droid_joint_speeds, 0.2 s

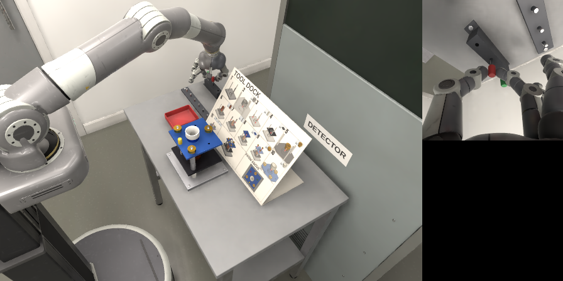R joints -14 75 22 54 -26 45 -126, 764 366 909, 16 27 -95, -78 62 4, 13, tips 0 -20 176, 30 94 177, 0 16 179, -30 94 177. Torso joints 914. Base. Camera 211 -651 1792, 31 58 -75, 88 -48 -1

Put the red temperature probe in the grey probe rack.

[0.01, -0.05, 0.00, 0.04, 0.00, 0.02, 0.00, 0.86, 0.000, -0.022, -0.003, 0.000, 0.019, -0.009, 0.000, 0.029, -0.003, 0.000, 0.022, -0.010, 0.000, 0.000, 0.000, 0.00]
